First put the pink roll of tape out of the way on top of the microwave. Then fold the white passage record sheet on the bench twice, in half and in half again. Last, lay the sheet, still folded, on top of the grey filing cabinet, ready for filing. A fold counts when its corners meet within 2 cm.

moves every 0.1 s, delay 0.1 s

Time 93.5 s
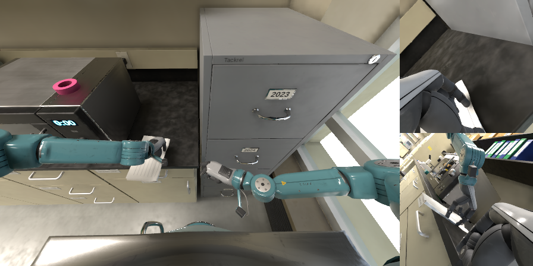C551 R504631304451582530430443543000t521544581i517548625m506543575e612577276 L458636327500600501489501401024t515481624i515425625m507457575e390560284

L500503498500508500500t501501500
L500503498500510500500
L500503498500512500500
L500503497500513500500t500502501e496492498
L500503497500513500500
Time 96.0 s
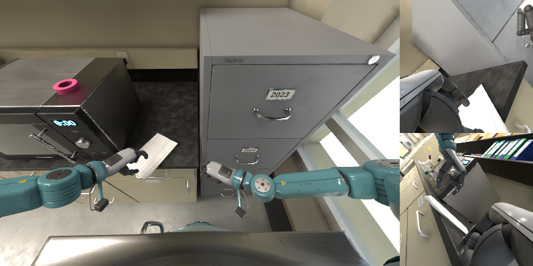C551 R504631304451582530430443543000t521544581i517548625m506543575e612577276 L444619307517594529452534419027t515483624i515424625m507457575e367550245

L496499495502500499500
L499500499
hold
hold
R497500501499501501500 L499501498502500499500
R493499503497502502500 L497503495504500498500
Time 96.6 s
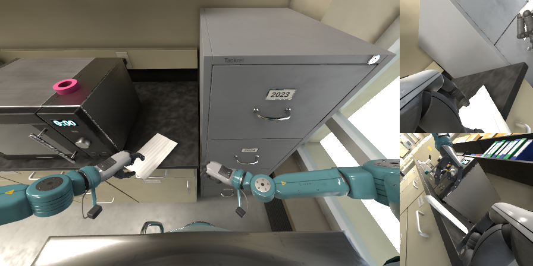C551 R504631304451582530430443543000t521544581i517548625m506543575e612577276 L442619305519593532452537420028t515483624i515424625m507457575e366548239

R486498506495503504500 L495505489507500496500
R480497509493504506500 L493507485509500494500
R474497512491505508500 L492510481512501492500
R471497513490506509500e477512512 L492511479514501492500
R469496514489507509500 L494512480515501491500
